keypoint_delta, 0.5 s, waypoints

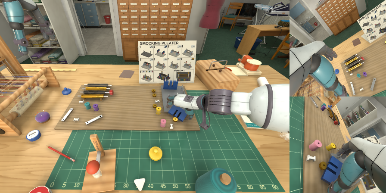R 186 521 475, 7 93 37, -79 -17 58, 104, tips 21 -4 153, 33 120 155, 9 120 155. L -360 150 451, 0 100 0, 0 0 -100, 119, tips 21 14 152, 30 -130 154, 6 -130 154. Base. Head 0 41. Camera 583, 0 66 75, 100 0 0

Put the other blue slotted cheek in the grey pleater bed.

R503524509497501500498499500t500500500i500500500m500500500 L500500500 B500500500 E500501
